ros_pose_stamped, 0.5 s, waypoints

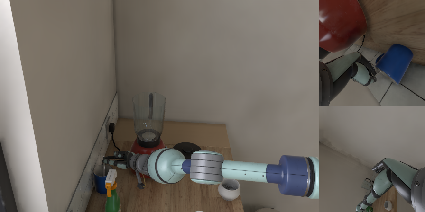R 422 -81 1398, -30 95 8, 95 31 -8, 96, tips 15 -12 123, 21 106 124, 4 106 125, -13 107 122. L 398 940 1034, 1 100 -3, -90 2 43, 1, tips 16 -39 124, 23 -56 125, 7 -53 124, -10 -43 56. Camera -649 676 1876, 88 5 -48, 7 -100 3
right_pose: {position: {x: 0.4215, y: -0.0808, z: 1.3984}, orientation: {x: -0.422, y: -0.529, z: -0.409, w: 0.612}}
right_gripper: {position: 0.0960}
right_thumb: {thumb_x: 0.0150, thumb_y: -0.0119, thumb_z: 0.1231}
right_index: {index_x: 0.0211, index_y: 0.1056, index_z: 0.1242}
right_middle: {middle_x: 0.0040, middle_y: 0.1062, middle_z: 0.1253}
right_ring: {ring_x: -0.0125, ring_y: 0.1067, ring_z: 0.1216}
left_pose: {position: {x: 0.3982, y: 0.9400, z: 1.0339}, orientation: {x: -0.379, y: 0.609, z: 0.587, w: 0.376}}
left_gripper: {position: 0.0007}
left_thumb: {thumb_x: 0.0158, thumb_y: -0.0389, thumb_z: 0.1243}
left_index: {index_x: 0.0226, index_y: -0.0557, index_z: 0.1255}
left_middle: {middle_x: 0.0065, middle_y: -0.0533, middle_z: 0.1242}
left_ring: {ring_x: -0.0099, ring_y: -0.0429, ring_z: 0.0558}

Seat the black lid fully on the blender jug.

right_pose: {position: {x: 0.4214, y: -0.0807, z: 1.3984}, orientation: {x: -0.422, y: -0.529, z: -0.409, w: 0.612}}
right_thumb: {thumb_x: 0.0149, thumb_y: -0.0119, thumb_z: 0.1231}
left_pose: {position: {x: 0.3982, y: 0.9400, z: 1.0339}, orientation: {x: -0.379, y: 0.609, z: 0.586, w: 0.376}}
left_gripper: {position: 0.0250}
left_thumb: {thumb_x: 0.0148, thumb_y: -0.0270, thumb_z: 0.1242}
left_index: {index_x: 0.0235, index_y: -0.0665, index_z: 0.1253}
left_middle: {middle_x: 0.0064, middle_y: -0.0670, middle_z: 0.1252}
left_ring: {ring_x: -0.0099, ring_y: -0.0407, ring_z: 0.0642}
